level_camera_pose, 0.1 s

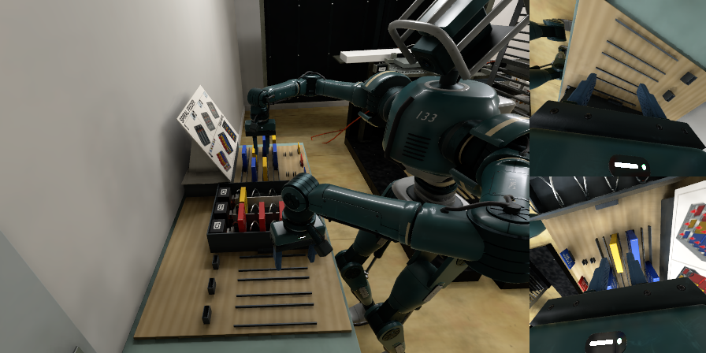R -36 506 956, 0 100 0, -100 0 -1, 31. L 46 529 440, -4 100 5, -96 -2 -26, 72. Base. Camera 678, -3 55 84, 100 5 0
R491627489500600500400500499031 L511632360496600505404498474072 B500500500

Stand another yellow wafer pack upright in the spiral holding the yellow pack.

R493631495501600500400501499031 L511632360496600505403497474072
